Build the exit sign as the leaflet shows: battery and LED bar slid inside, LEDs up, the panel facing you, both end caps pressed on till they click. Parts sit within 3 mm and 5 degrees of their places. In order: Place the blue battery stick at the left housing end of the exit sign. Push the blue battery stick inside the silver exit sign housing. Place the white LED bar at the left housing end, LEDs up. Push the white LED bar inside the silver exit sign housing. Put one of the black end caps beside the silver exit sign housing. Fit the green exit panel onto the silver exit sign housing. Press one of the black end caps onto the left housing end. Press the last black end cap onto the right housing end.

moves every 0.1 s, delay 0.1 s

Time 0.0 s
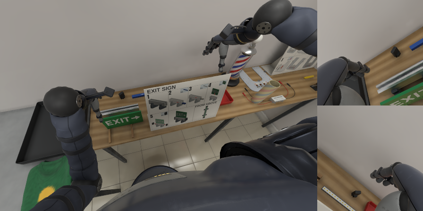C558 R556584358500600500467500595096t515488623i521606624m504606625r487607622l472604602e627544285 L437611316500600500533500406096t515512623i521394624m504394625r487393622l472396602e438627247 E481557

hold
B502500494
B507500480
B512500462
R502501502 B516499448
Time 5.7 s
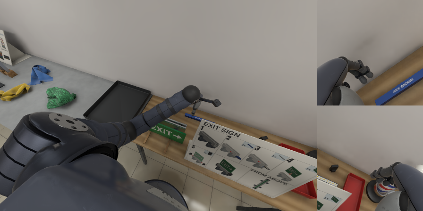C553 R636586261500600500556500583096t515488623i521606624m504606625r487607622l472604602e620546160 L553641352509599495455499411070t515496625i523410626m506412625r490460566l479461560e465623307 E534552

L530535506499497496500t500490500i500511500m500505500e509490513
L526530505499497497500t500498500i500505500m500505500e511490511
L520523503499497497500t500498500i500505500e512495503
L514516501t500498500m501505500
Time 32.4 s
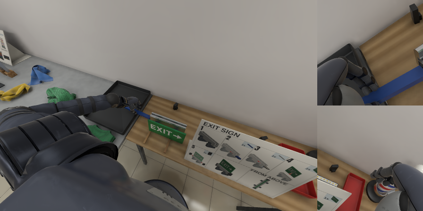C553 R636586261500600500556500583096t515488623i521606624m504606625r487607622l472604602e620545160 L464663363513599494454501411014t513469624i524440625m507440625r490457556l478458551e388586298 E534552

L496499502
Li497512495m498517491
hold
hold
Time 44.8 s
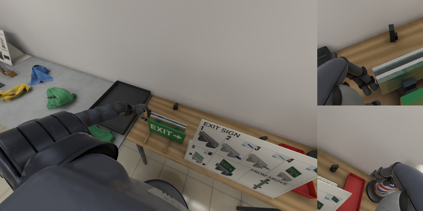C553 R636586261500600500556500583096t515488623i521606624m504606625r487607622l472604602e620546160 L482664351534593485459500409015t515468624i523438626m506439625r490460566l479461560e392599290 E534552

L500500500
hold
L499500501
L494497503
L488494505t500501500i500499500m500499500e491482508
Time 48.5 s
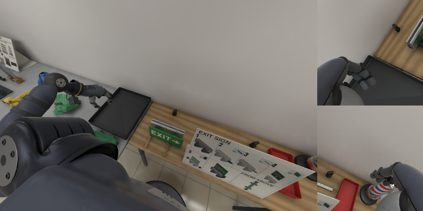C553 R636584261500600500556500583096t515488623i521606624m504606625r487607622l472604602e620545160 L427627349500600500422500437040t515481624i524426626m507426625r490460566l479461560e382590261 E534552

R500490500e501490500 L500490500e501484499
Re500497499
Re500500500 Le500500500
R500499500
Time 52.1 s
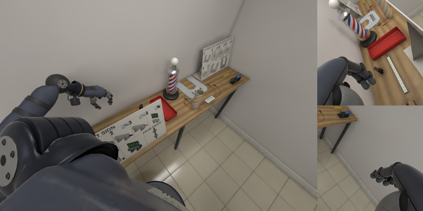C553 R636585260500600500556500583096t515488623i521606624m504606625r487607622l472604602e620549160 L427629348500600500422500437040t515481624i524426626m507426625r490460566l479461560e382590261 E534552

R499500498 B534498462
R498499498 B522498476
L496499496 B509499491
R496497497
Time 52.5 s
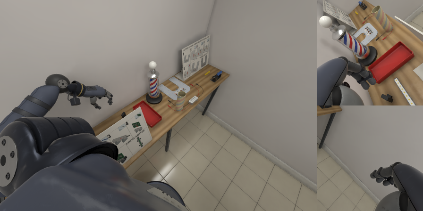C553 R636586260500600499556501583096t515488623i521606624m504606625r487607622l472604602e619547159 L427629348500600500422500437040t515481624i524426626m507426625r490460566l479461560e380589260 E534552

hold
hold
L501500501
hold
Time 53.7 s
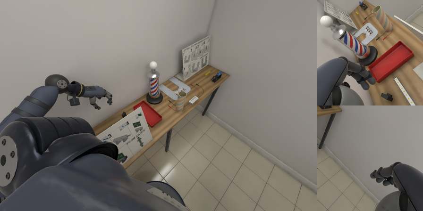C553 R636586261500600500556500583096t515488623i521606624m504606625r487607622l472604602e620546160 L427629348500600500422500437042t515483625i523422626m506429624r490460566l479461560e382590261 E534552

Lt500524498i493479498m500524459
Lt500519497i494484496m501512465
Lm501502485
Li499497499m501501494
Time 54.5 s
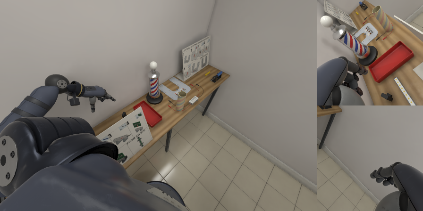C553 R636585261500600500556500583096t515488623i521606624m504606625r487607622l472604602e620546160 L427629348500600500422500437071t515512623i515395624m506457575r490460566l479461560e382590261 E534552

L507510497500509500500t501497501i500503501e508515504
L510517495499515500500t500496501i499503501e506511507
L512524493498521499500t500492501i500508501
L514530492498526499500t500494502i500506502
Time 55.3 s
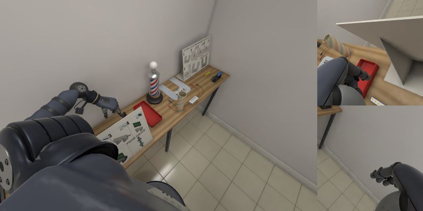C553 R636586261500600500556500583096t515488623i521606624m504606625r487607622l472604602e620546160 L436648344500600497401500490052t515500626i515409628m506457573r490460565l479461559e385594273 E534552

L508536504499531500500t500496497m500500501
L505536507499531500500t500494492i500506488
L503536509499531500500t500489484i500510484
L500535510499530501500t501490485i501510484
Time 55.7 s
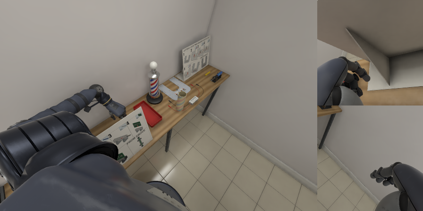C553 R636586261500600500556500583096t515488623i521606624m504606625r487607622l472604602e620546160 L440667346498600495410500543040t515492620i515416620m506457575r490460566l479461560e391596291 E534552

L499533511499530501500t501490489i501509491
L498530513499527501500t500496496i500502497
L497526514500522501500t500494497i501505498m500500498r500500498l500500499
L497520511500516501500t501496499i501505500m500499500r501500500l501500500
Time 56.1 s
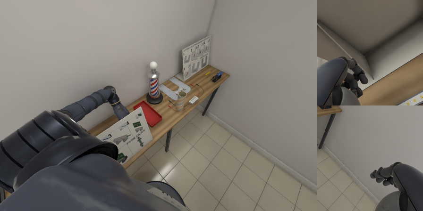C553 R636586261500600500556500583096t515488623i521606624m504606625r487607622l472604602e620546160 L439680351494600494433501574025t516481607i516425608m506457575r490460566l479461560e405603306 E534552

L497513507500511501500t501497500m500500501r500500501
L498507503m500500501r500500501
L499502501t500499500
hold
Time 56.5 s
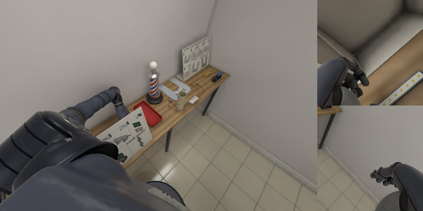C553 R636586261500600500556500583096t515488623i521606624m504606625r487607622l472604602e620546160 L437686354493600495447500585019t517477606i517430608m506456575r490460566l479461560e414605312 E534552

Lt500498499i500504499m500500499r500500499l500500499
Lt500499500i500501500r500500499l499500500
Lr499500500
L500503500500501500500i500498501m500500501r500500501
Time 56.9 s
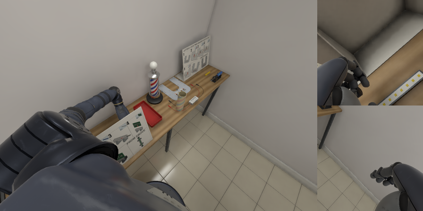C553 R636586261500600500556500583096t515488623i521606624m504606625r487607622l472604602e620546160 L438686354492600495447500585016t517475606i517432607m506456574r490460566l479461559e414605312 E534552

L500510499
L500518499l501500500
L499525498
L499526497
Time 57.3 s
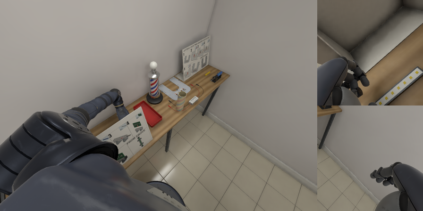C553 R636586261500600500556500583096t515488623i521606624m504606625r487607622l472604602e620546160 L437692354493600495447500585017t517476606i517430608m506456575r490460566l479461560e417607313 E534552

L498524497501500500500
L498519499
L498514500
L499508501
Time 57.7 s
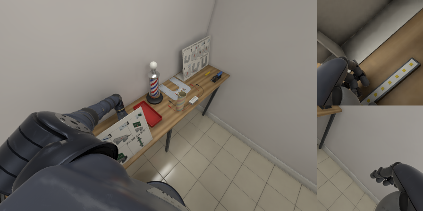C553 R636586261500600500556500583096t515488623i521606624m504606625r487607622l472604602e620546160 L437701353493600495447500585017t517476606i517430608m506456575r490460566l479461560e424610315 E534552

L500503501
hold
hold
hold
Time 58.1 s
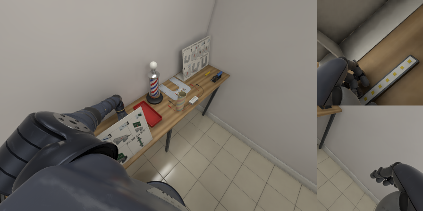C553 R636586261500600500556500583096t515488623i521606624m504606625r487607622l472604602e620546160 L436703353493600496447500585017t517476606i517430608m506456575r490460566l479461560e427610316 E534552

L500501500
hold
L500501500
Lt501496500i500505499
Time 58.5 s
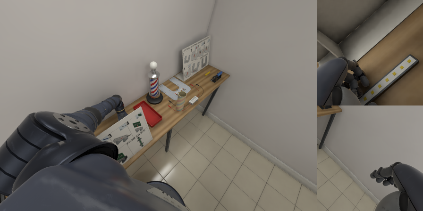C553 R636586261500600500556500583096t515488623i521606624m504606625r487607622l472604602e620546160 L436704353493600496447500585017t517476606i517430608m506456575r490460566l479461560e427610316 E534552

Lt501495500i500505500
Li501505500
Li500505500
Li501505500
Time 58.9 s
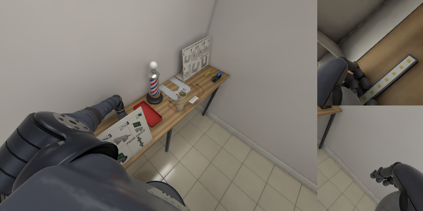C553 R636586261500600500556500583096t515488623i521606624m504606625r487607622l472604602e620546160 L436704353493600496447500585010t518471606i518435608m506457575r490460566l479461560e428610316 E534552

Lt500498500i501505500
L500501500t500501500i500501499
Lt500499499i500502498m500500498r500500498l500500499
Lt500497498i500504498m500500497r500500497l500500497
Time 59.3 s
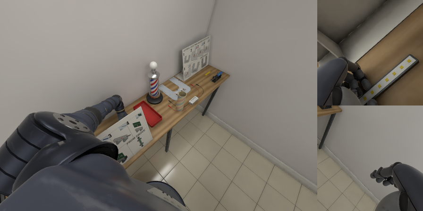C553 R636586261500600500556500583096t515488623i521606624m504606625r487607622l472604602e620546160 L436704353493600496447500585009t518471606i518438608m506457575r490460566l479461560e428610316 E534552

L500501500m500500497r500500497l501500497
Lt500496499i501505499m500500497r500500497
Lm500500497r500500497l501499497
Li501505498m500500497r500500497
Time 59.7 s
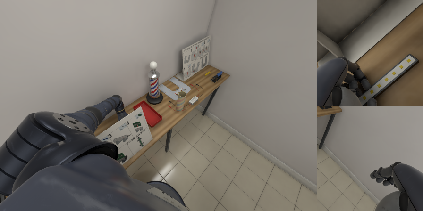C553 R636586261500600500556500583096t515488623i521606624m504606625r487607622l472604602e620546160 L436704353493600496447500585007t518470606i518438608m506456571r490460563l480461556e428610317 E534552

Lm500500497r500500497l500500498
Lm500500497r500500497l500500498
hold
Lm500500497r500499498l500499498
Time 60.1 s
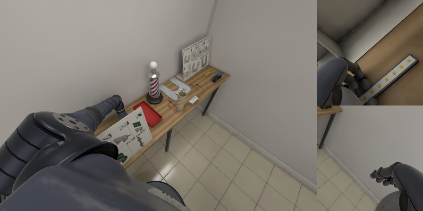C553 R636586261500600500556500583096t515488623i521606624m504606625r487607622l472604602e620546160 L436704353493600496447500585007t518469606i518438608m506456566r490460559l479460553e428610317 E534552

hold
hold
L500495500m500499498r499499499l500499499
L500489499500499500500
L500486497500497500500
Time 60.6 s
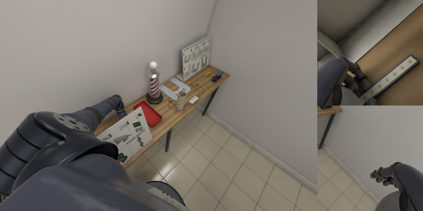C553 R636586261500600500556500583096t515488623i521606624m504606625r487607622l472604602e620546160 L436703353493600496447500585007t518469607i518439608m506456564r490459557l479459552e427610316 E534552

L500485494500495500500t500497498r500499499
L500483491500493500500
L500482488500492499500
L500480487499491499500
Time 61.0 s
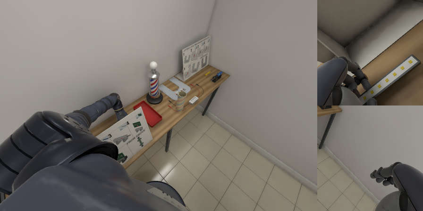C553 R636586261500600500556500583096t515488623i521606624m504606625r487607622l472604602e620546160 L437696351492600496441499581007t518469606i518438608m506455563r490458556l478458551e416609310 E534552

L500478487499490500500
L500476487500488500500
L499474487500487499500
L498472486500486499500
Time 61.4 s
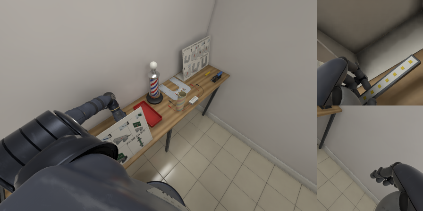C553 R636586261500600500556500583096t515488623i521606624m504606625r487607622l472604602e620546160 L437688346493600494431499572007t518469606i518438608m506455563r490458556l478459551e404605302 E534552

L498469486499485500500
L496466487499484500500
L493464487500483500500
L491464488500482499500
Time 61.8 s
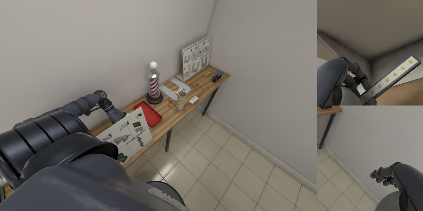C553 R636586261500600500556500583096t515488623i521606624m504606625r487607622l472604602e620546160 L436673339495600493415500553007t518469606i518438608m506455563r490458556l478459551e391596292 E534552

L489464490499481499500
L487464492499481500500
L486463493500481500500
L485463495500481500500e497504464
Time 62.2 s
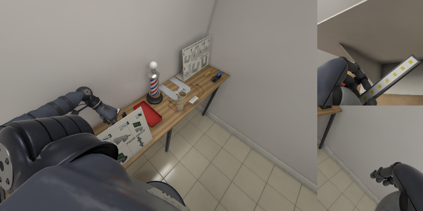C553 R636586261500600500556500583096t515488623i521606624m504606625r487607622l472604602e620546160 L431656335498600492403500526007t518469606i518438608m506455563r490458556l478459551e382588279 E534552

L484463496499481500500e505515466
L482463499499481500500e507515473
L480464502499481500500e507513480
L480466502499482500500e507512486
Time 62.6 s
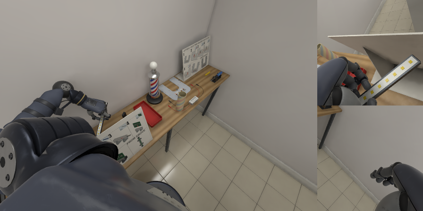C553 R636586261500600500556500583096t515488623i521606624m504606625r487607622l472604602e620546160 L424639333501600492400500497007t518469606i518438608m506455563r490458556l478459551e383591264 E534552

L482468501500484500500e504506489
L485475501500488501500
L489483500499492501500
L495491501499496500500
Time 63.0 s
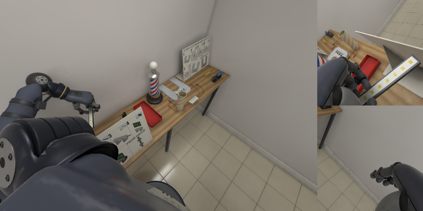C553 R636586261500600500556500583096t515488623i521606624m504606625r487607622l472604602e620546160 L416625334502600492404500473007t518469606i518438608m506455563r490458556l478459551e384594258 E534552

hold
hold
hold
L500500499
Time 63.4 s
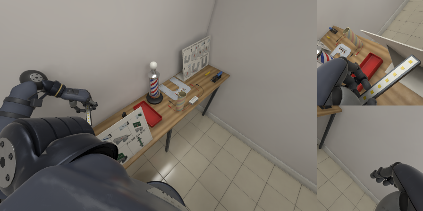C553 R636586261500600500556500583096t515488623i521606624m504606625r487607622l472604602e620546160 L415623334503600491405500469007t518469606i518438608m506455563r490458556l478459551e384593258 E534552

hold
B500500503
B500500512
B500500525
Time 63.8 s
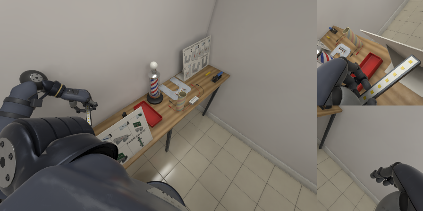C553 R636586261500600500556500583096t515488623i521606624m504606625r487607622l472604602e620546160 L415623334503600491405500469007t518469606i518438608m506455563r490458556l478459551e384593258 E534552

R499500501 L499500500 B500500538
L498500500 B500500549
R499499501 B500500558
B500500565
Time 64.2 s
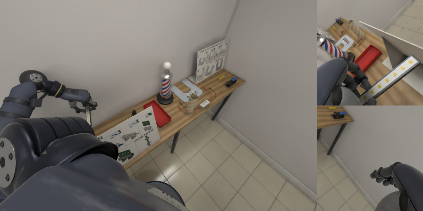C553 R636586261500600500556500583096t515488623i521606624m504606625r487607622l472604602e619545157 L414623334503600491405500469007t518469606i518438608m506455563r490458556l478459551e385593261 E534552

R500500501 L499500499 B500500570
B500500573
B500500574
B500500572
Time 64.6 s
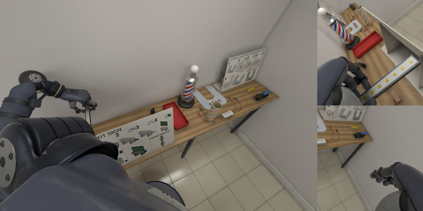C553 R636586261500600500556500583096t515488623i521606624m504606625r487607622l472604602e618543157 L414623333503600491405500469007t518469606i518438608m506455563r490458556l478459551e385593261 E534552

B500500567
B500500561
R500500499 B500500553
L501500500 B500500542
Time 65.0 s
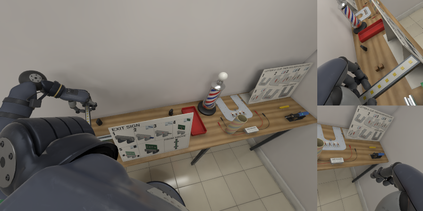C553 R636586261500600500556500583096t515488623i521606624m504606625r487607622l472604602e619543158 L414623333503600491405500469007t518469606i518438608m506455563r490458556l478459551e385593260 E534552

B500500530
R501500499 L501499500 B500500518
L501499500
R501500498 L502499501
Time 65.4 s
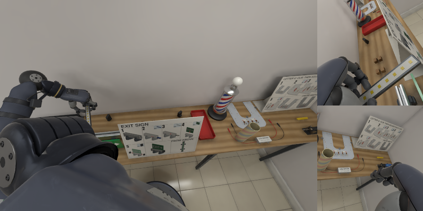C553 R636586261500600500556500583096t515488623i521606624m504606625r487607622l472604602e620544160 L415623333503600491405500469007t518469606i518438608m506455563r490458556l478459551e384593258 E534552

hold
hold
Lt501497498i501504499r500499499
hold
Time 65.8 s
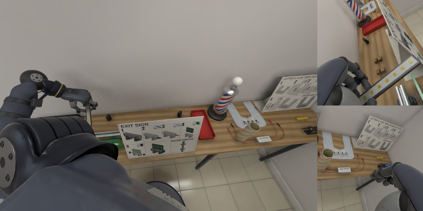C553 R636586261500600500556500583096t515488623i521606624m504606625r487607622l472604602e620546160 L415623334503600491405500469007t518469606i518438608m506455563r490458556l478459551e384593258 E534552

hold
hold
hold
R500503500e500503500 L500503500e500503500
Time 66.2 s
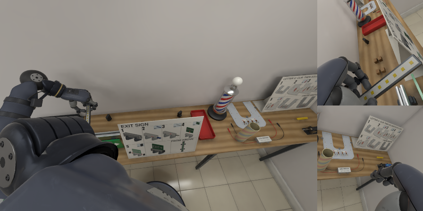C553 R636586261500600500556500583096t515488623i521606624m504606625r487607622l472604602e620546160 L415623334503600491405500469007t519469606i519438609m506455563r490457556l478459551e384593258 E534552

R500510500e500510500 L500510500e500510500
R500518500e500518500 L500517500e500517500
R500523500e500524500 L500523500e501521500
R500524500e500525500 L500524500e501521499
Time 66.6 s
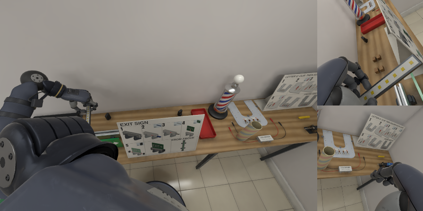C553 R636586261500600500556500583096t515488623i521606624m504606625r487607622l472604602e620545160 L415624334503600491405500469007t519469606i519438609m506455563r490457556l478459551e384592258 E534552

R500522500e500522500 L500521500e500520500
R500520500e500521500 L500520500e500520500
R500519500e500520500 L500519500e500520500
R500518500e500517500 L500517500e500519501
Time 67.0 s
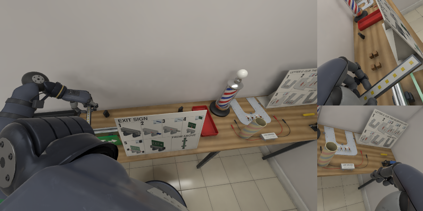C553 R636587261500600500556500583096t515488623i521606624m504606625r487607622l472604602e620548160 L415625334503600491405500469007t519469606i519438609m506455563r490457556l478459551e384594258 E534552

R500512500e499512500 L500512500e499517501
R500505499e499505500 Le499509501
Re500501501
hold
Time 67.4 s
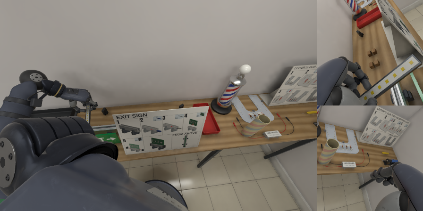C553 R636586261500600500556500583096t515488623i521606624m504606625r487607622l472604602e620546160 L415623334503600491405500469007t519469606i519438609m506455563r490457556l478459551e384594258 E534552

R500501500
hold
L499501500500499500500
L492502498500496500500
